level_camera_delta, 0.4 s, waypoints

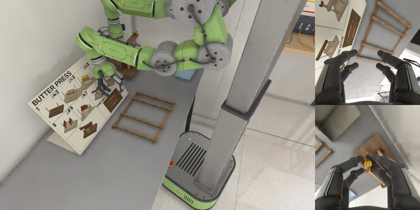R -214 647 1011, 0 100 1, -50 0 87, 21, tips 18 -18 147, 18 20 147, -18 19 147, -18 -16 147. L -194 659 694, 26 96 -10, 97 -26 -2, 46, tips 18 30 146, 18 -31 147, -18 -31 146, -18 31 146. Base. Camera 819, 0 74 68, 100 0 0

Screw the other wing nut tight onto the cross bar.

R500500500500500500487t500505500i500492500m500496500r500508500 L500500500500500500501t500500500i500499499m500500500r500500500
